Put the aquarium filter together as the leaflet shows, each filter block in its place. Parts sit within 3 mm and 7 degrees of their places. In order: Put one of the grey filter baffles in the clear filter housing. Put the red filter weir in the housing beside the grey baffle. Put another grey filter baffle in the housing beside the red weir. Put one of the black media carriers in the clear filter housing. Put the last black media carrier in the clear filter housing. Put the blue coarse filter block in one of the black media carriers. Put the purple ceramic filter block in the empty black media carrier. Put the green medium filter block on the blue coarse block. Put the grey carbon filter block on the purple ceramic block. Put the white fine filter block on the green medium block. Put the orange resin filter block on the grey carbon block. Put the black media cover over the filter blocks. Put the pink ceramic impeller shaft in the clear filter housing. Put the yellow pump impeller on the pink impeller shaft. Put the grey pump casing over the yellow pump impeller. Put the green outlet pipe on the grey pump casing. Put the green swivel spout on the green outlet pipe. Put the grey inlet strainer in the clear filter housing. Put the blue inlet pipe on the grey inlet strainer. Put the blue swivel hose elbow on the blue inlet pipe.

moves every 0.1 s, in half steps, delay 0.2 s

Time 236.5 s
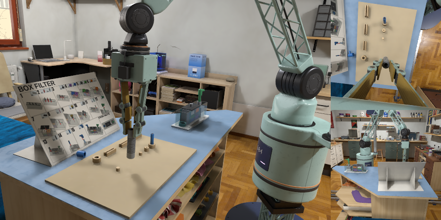C516 R480571453499600499588500453026e560405489

R546484605504502497500
R546484605
R544484606
R546482605
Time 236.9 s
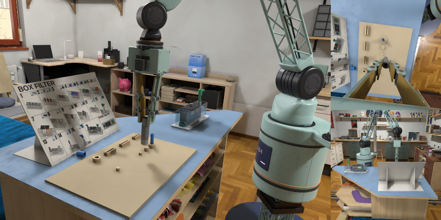C516 R490567475499600498588500453026e568397501

R546482605506502497500
R546484605
R544484606
R545484608
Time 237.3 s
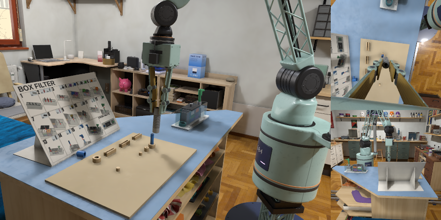C516 R499564496499600499588500452026e577391513

R546484605
R546484605
R546484605
R546484605505502495500
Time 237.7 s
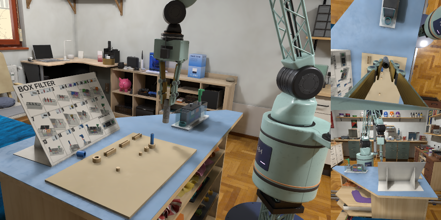C516 R510560520499600498588500452026e586386524

R546484605
R544484606
R544486606
R544490604
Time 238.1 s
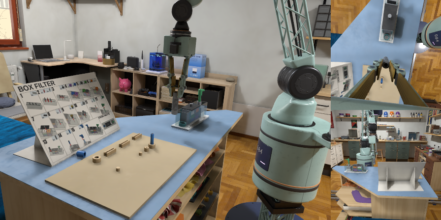C516 R519557542500600498587499451026e595383533

R540498596
R535508581
R522528553
R511544526
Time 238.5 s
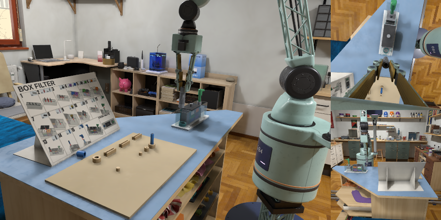C516 R526556558500600498587499451026e600381540

R501556508
R498556502
R498554500502500502500
R500550500
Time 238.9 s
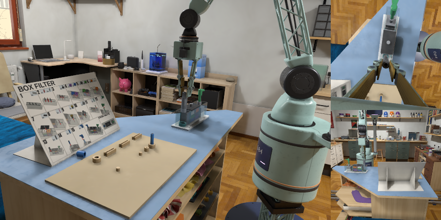C516 R528567562501600501587499451026e591385543

R500538500
R500526500
R500512500
hold
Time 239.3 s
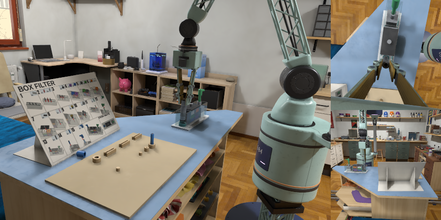C516 R528575562501600501587500451026e584388545

hold
hold
hold
hold
hold
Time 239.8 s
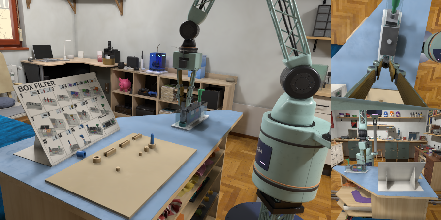C516 R528575562501600501587500451026e583388545

R500502500
R500506500498502498500
R502510502
R500512502498500498500
R502512500
R500512500
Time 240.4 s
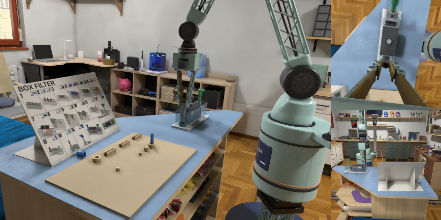C516 R528577562501600500587499451026e581389546

R500512500
R500512500
R500512500
R500510500
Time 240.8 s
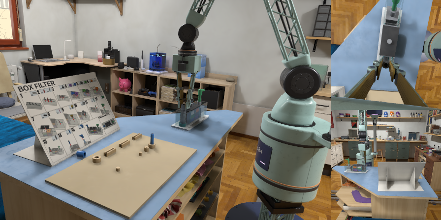C516 R528580562502600500587498451026e579390547

R500510500
R500508500
R500506500
R500506500
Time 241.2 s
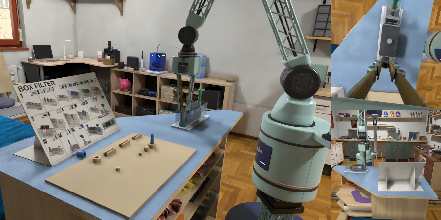C516 R528582562502600500587498451026e577391548

hold
hold
R500500500
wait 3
R500500500500500500514
hold
hold
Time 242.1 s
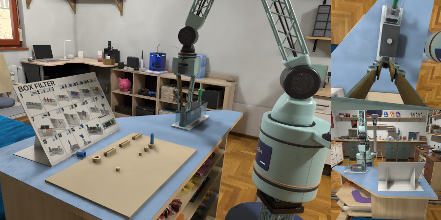C516 R528582562502600500587498451026e576391548

hold
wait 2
R500486500
R500470500
R499452496
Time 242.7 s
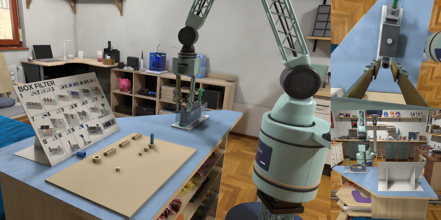C516 R528582562502600500587498451041e577391548

R494448489
R478456459
R462474430
R452492405500498498500
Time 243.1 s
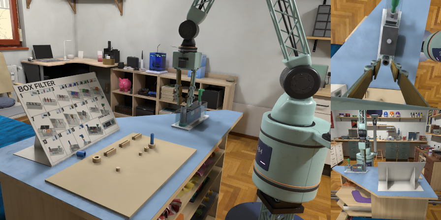C516 R527572560501600500587499451041e586387543

R448502398
R445508392498498500500
R443510393496498503500
R445512392
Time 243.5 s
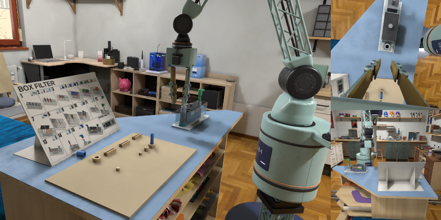C516 R517571542502600502587499451041e580388532

R446512394494498503500
R445512392
R448512394494496503500
R448514398
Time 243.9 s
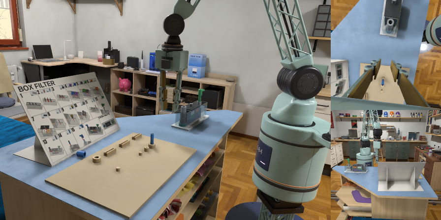C516 R505573517501600502588500452041e572392521

R452516407
R461522424
R471526442
R483524464496498503500
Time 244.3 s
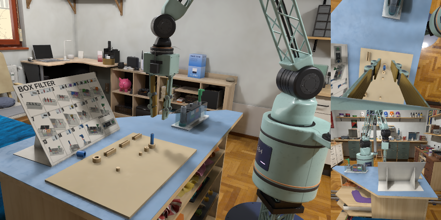C516 R496575500501600502589500454041e565397511

R490520481
R497512494
hold
hold
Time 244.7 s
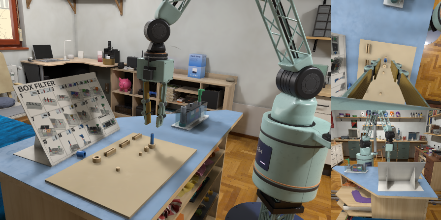C516 R493580494501600502589500454041e561400508

hold
hold
R500512500500500500496
R500522500
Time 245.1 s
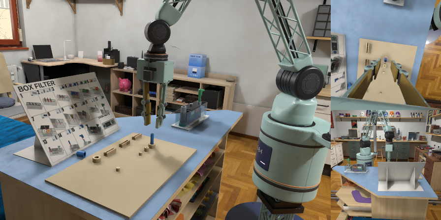C516 R493580494500600501589500454041e561400508

R500530500
R502530500
R500532500
R500532500
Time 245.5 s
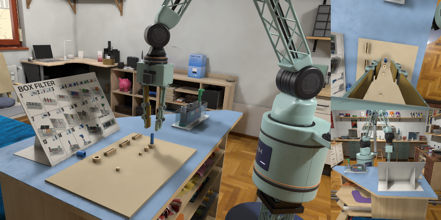C516 R493585494500600501589500454037e557403507

R500532500
R500532500
R500528500
R500520500
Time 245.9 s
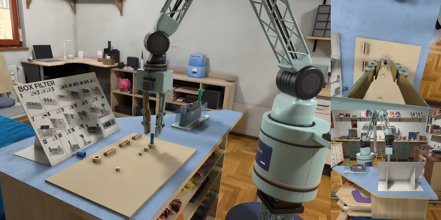C516 R493592494501600501589500454037e552406506

hold
R500504500
hold
hold
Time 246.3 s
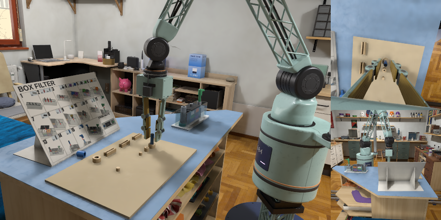C516 R493595494500600501589500454037e550408506

hold
R500500500500500500463
hold
hold
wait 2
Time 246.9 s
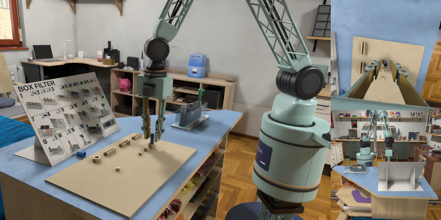C516 R493595494500600501589500454030e550408506

hold
hold
hold
R500486500
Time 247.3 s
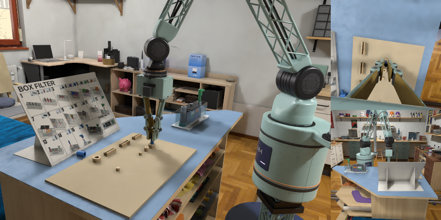C516 R493595494500600501589500454012e550408506

R500474500
R502460502
R504456509
R518450533
R531450559
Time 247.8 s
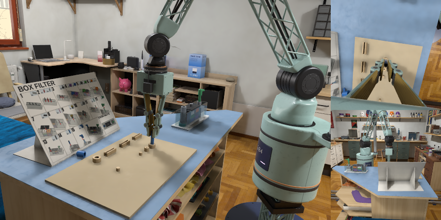C516 R493588494500600501589500454012e556404507

R541454580
R545460589
R546466593
R548468593
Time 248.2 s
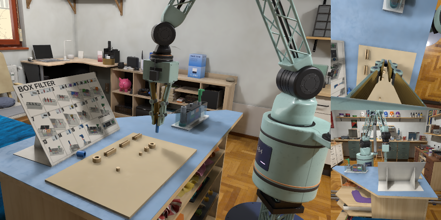C516 R500579506499600499589501454012e567395518

R548470593
R548470595
R548470595
R550468594
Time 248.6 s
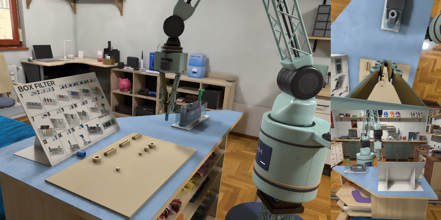C516 R509572526499600499589500454012e578389528

R548470593
R548470593
R545476587
R541482580
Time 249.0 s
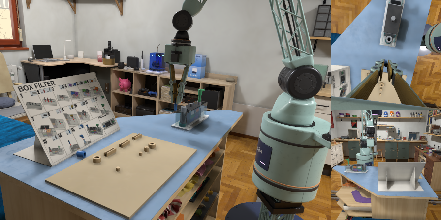C516 R520565547499600498589500454012e590385537

R533496565
R526506550
R516514530
R507516513
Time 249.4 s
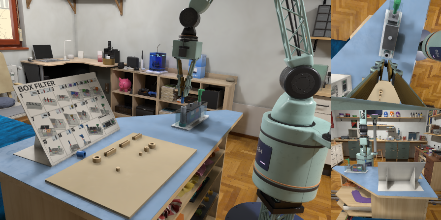C516 R527563561499600499589500454012e595383542

hold
hold
R500500500502500500500
hold
